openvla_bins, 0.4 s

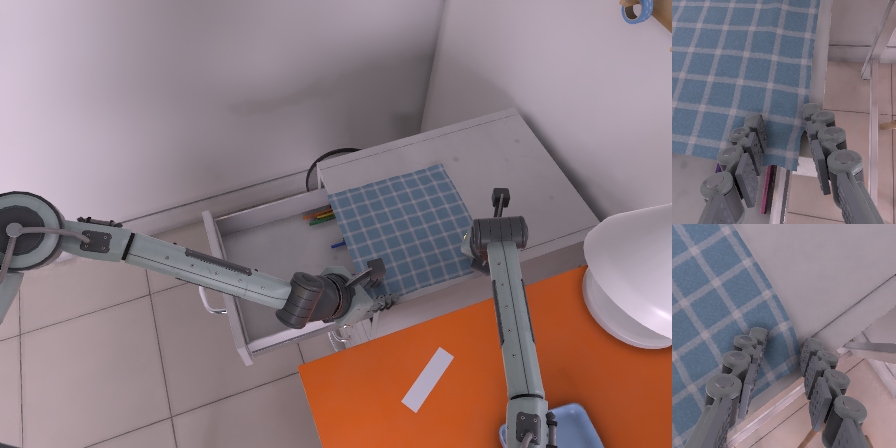R 273 60 937, 20 19 96, 88 40 -26, 30. L 81 118 903, 54 6 84, 60 68 -43, 31. Camera 962, -1 -53 -85

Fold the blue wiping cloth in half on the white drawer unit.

128 128 128 129 128 128 38 127 128 128 129 129 127 32
